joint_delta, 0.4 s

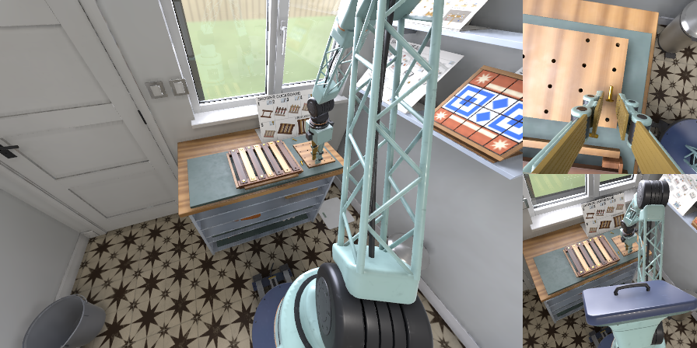R joints 24 41 114 -29 22 93, 667 -354 68, 0 -20 -98, -100 0 0, 25. Torso joints 160. Camera 55 185 749, 64 -21 -74, -32 -95 0

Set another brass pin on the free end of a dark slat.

R500509503484488517500
